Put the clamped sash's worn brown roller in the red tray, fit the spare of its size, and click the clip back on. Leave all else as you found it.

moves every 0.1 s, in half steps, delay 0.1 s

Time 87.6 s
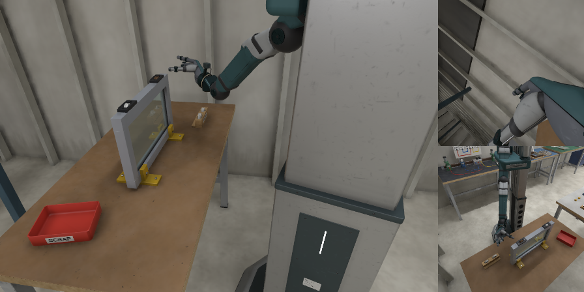C532 R453578537403482514517487598071t515488623i516606624m506543574e545537454

R500496503501500502500e498500501
Re498500501
R500500500500500500500
hold
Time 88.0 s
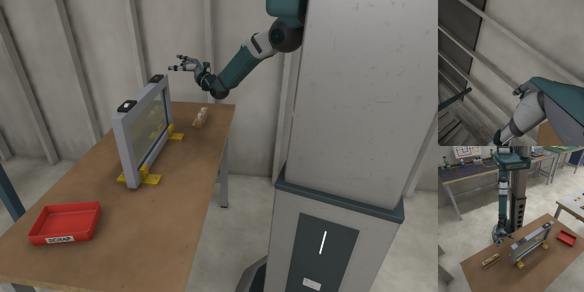C532 R452577538403482514517487598071t515488623i516606624m506543574e544537454

hold
R500498500e498496501
R500490500e498488501
R502476499e500476500
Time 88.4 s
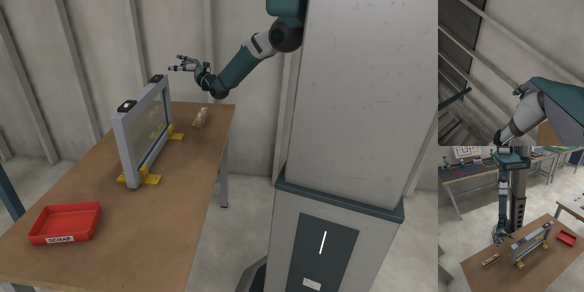C532 R452577538403482514517487598071t515488623i516606624m506543574e544537454

R502468499e500466500
R502470499e498468501
R500484500e500484500
Re500496500
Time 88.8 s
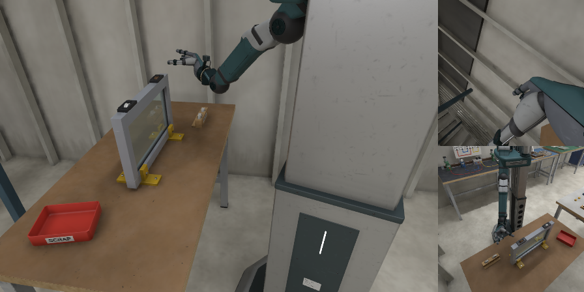C532 R453571538403482514517487598071t515488623i516606624m506543574e544531454

hold
hold
hold
R500504500497500500500t500504501i500496501
R500510503492500499500
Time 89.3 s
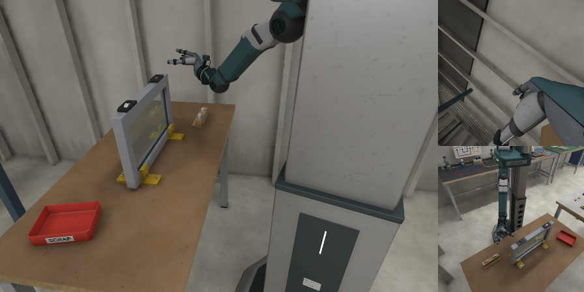C532 R452571538403482514517487598071t515488623i516606624m506543574e544530454

R498512504492500499500t500505501i500496501
R500500500500500500500
hold
hold
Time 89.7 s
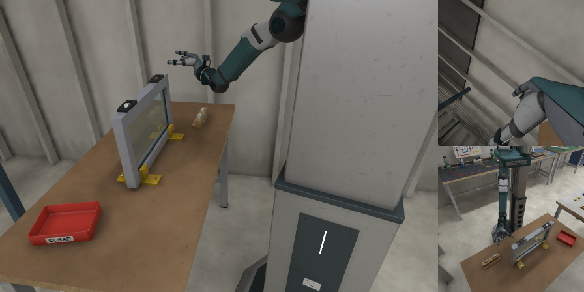C532 R452572538403483515517490598064t515493624i516601625m506543574e544530454

R502498499
hold
hold
R500502500497500500500
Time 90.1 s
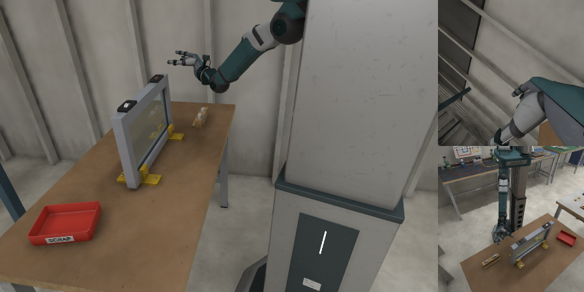C532 R452572538403483515517489598063t515494624i516601625m506543574e545531453

R500508503494500499500
R498512504493500497500
R498512504493500497500
R498512504493500497500
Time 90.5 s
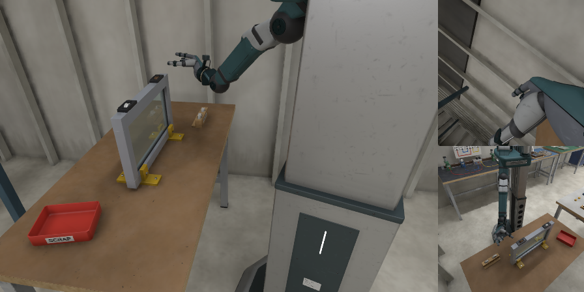C532 R452574538402484515516493598063t515494624i516601625m506543574e545531454

R500512503493500497500
R500512503492500496500
R500514503492500496500
R500510503494500499500
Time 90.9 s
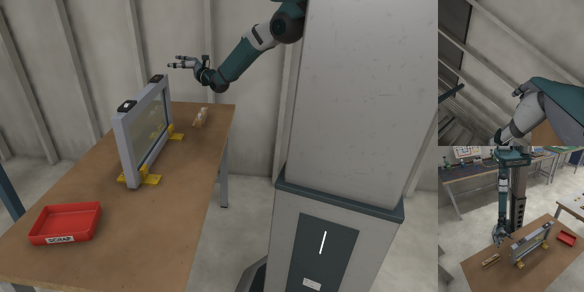C532 R452577539402488516516498599063t515494624i516601625m506543574e545531454

R498504501497500500500
hold
hold
R502498499
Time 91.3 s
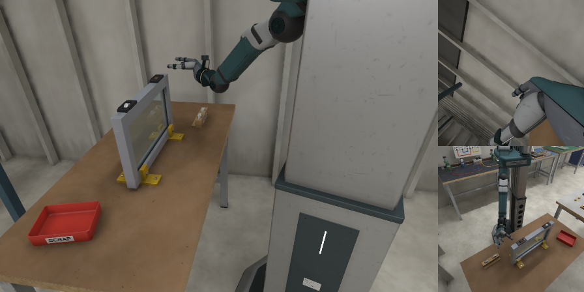C532 R451578539402488516516500599063t515494624i516601625m506543574e544530454

hold
B498500500
B489500500
B474500500
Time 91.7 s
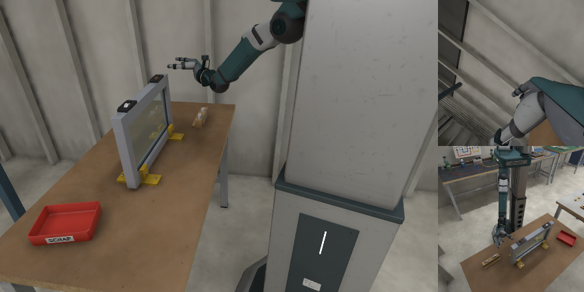C532 R451578539402488516516500599063t515494624i516601625m506543574e545531453

B460500500
B451500500
B450500500
R502500503 B458500500
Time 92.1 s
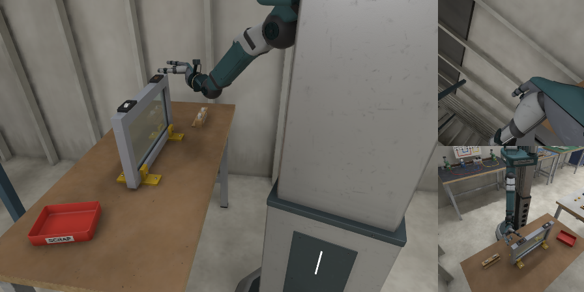C532 R443578522402488516516500599063t515494624i516601625m506543574e538531440

B472500500
hold
hold
hold
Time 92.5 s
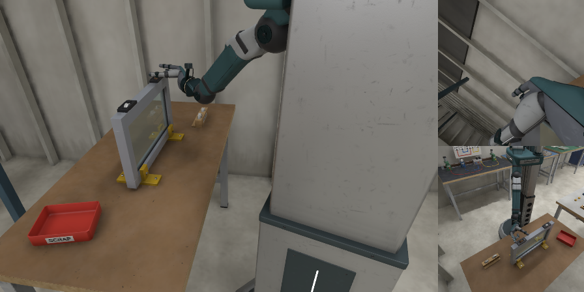C532 R439578514402488516516500599063t515494624i516600625m506543574e532530429

hold
hold
hold
hold
